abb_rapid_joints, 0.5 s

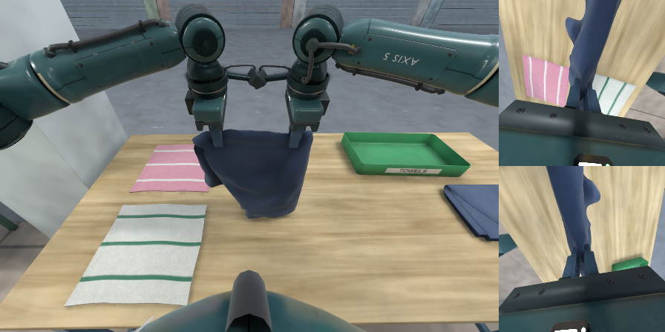R joints 105 30 -89 97 -86 93 -23, 486 -100 1091, 17 0 -99, 99 0 17, 9. L joints 98 25 -81 94 89 -98 -21, 489 70 1091, 18 0 -98, -98 1 -18, 8. Torso joints 412. Base. Head 0 42. Camera 113 0 1347, 74 0 -67, 0 -100 0
T_ROB_R: MoveAbsJ [104.5,30.1,-89.3,96.9,-85.7,92.7,-22.9], vmax, fine, tool0;
T_ROB_R: g_MoveTo 9.4;
T_ROB_L: MoveAbsJ [98.5,24.7,-81.3,93.9,89.1,-97.8,-21.4], vmax, fine, tool0;
T_ROB_L: g_MoveTo 8.4;
Set_torso [412.3];
Set_base [0.0,0.0,0.0];
Set_head [-0.1,42.0];

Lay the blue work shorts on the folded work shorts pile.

T_ROB_R: MoveAbsJ [105.9,32.7,-87.8,105.7,-83.6,94.4,-16.5], vmax, fine, tool0;
T_ROB_R: g_MoveTo 5.4;
T_ROB_L: MoveAbsJ [99.2,27.0,-79.5,102.7,91.5,-100.0,-14.5], vmax, fine, tool0;
T_ROB_L: g_MoveTo 4.6;
Set_base [0.0,-0.2,0.0];
